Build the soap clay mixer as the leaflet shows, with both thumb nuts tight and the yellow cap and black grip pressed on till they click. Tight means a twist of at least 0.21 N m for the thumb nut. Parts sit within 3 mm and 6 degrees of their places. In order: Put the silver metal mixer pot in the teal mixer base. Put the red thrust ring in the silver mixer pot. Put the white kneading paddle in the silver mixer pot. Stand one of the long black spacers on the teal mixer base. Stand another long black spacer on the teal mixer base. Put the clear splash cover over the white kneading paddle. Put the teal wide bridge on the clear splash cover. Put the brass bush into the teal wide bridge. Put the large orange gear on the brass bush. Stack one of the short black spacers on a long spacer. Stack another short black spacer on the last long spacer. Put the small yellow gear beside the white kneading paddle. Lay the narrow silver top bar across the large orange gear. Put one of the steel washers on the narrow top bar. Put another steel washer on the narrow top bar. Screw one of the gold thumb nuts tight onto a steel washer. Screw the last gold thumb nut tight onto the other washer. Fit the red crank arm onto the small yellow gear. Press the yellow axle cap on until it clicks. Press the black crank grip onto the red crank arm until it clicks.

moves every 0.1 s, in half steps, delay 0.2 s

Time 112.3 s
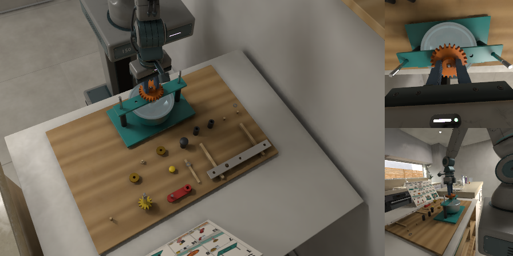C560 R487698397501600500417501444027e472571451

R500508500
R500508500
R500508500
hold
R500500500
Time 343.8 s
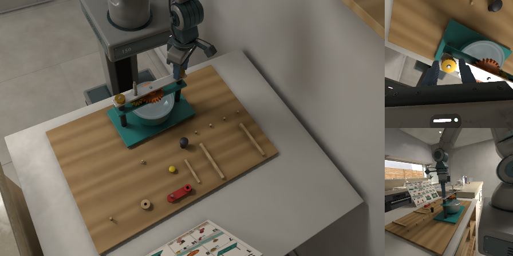C560 R509694412501600500465500407039e474569459

R502498499500400500500
R500498500500400500500
R498500501500400500500
R500500500500400500500
R500500500500404500500
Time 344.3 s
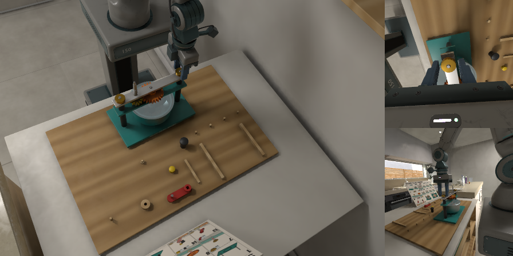C560 R509694412500600500554500416039e473569458

R500500500500422500500
R500500500500444500500
R500500500500470500500
R499500498500490500500
R500500500
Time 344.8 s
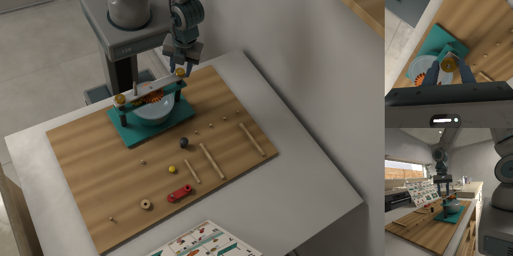C560 R510694412499600500598501478039e471570457

R500500500500500500461
hold
hold
hold
hold
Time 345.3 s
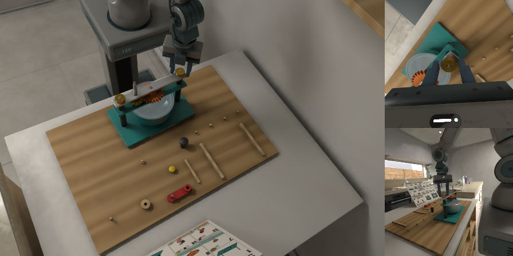C560 R510694412499600500599501483037e471570457

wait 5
R500500500500522500500
R500500500500546500500
R500500500500570500500
R500500500500588500500
R500500500499598498500
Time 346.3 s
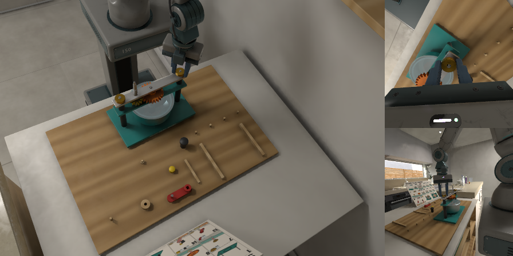C560 R509694412499600500594501467029e471570457

R500500500499600498500
R500500500500600500500
R500500500500600500500
R500500500500600500500
R500500500500600500500
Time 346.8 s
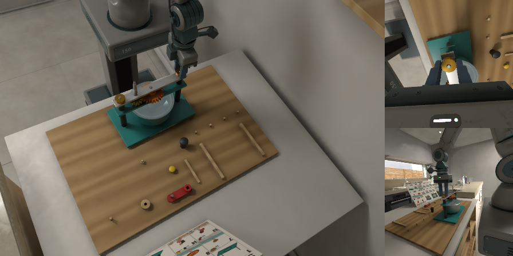C560 R509694412500600500534500406029e473569458

R500500500500600500500
R500500500500600500500
R500500500500600500500
R500500500500600500500
R500500500500600500500
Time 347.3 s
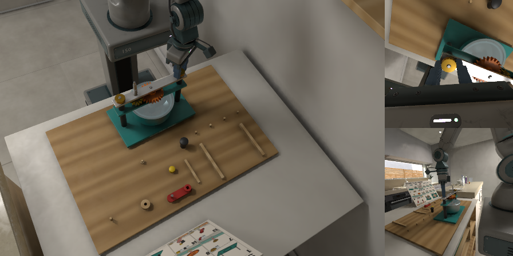C560 R509694412500600500444500417029e475569459

R500500500500600500500
R500500500500600500500
R500500500500600500500
R500500500500600500500
R500500500500600500500
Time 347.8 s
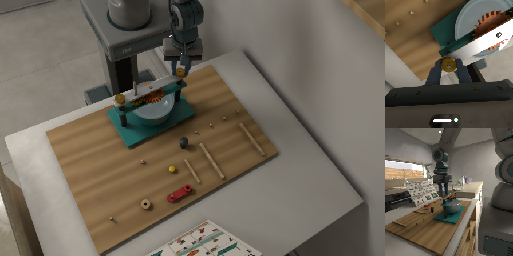C560 R508694412500600500400500496029e477569460

R500500500500600500500
R500500500500600500500
R500500500500600500500
R500500500500598500500
R500500500500580500500
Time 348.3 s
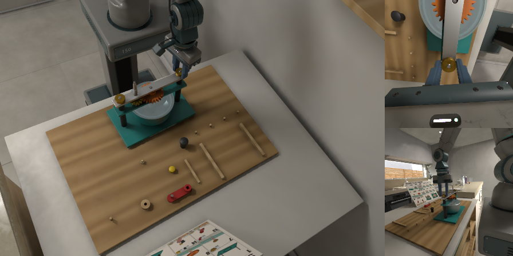C560 R509694413500600500437500578029e478570462

R500500500500558500500
R500500500500530500500
R500500500500510500500
hold
hold
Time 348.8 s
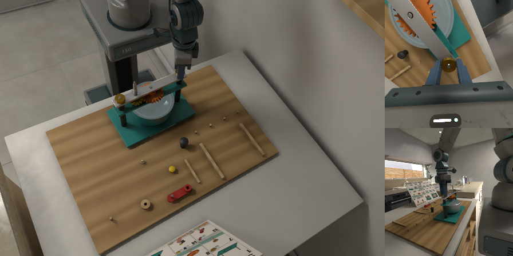C560 R509694413500600500496500600029e479570462

R500500500500500500514
R500500500500500500510
hold
hold
hold
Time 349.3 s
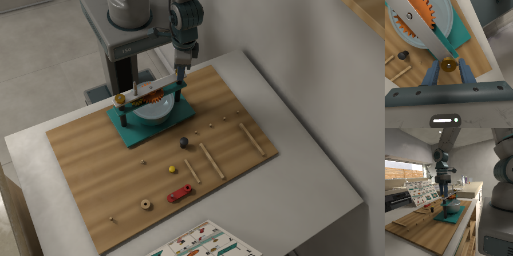C560 R509694413500600500496500600039e479570462

hold
R500500500500488500500
R500500500500468500500
R500500500500444500500
R500500500500420500500
R500500500500406500500
R500500500500400500500
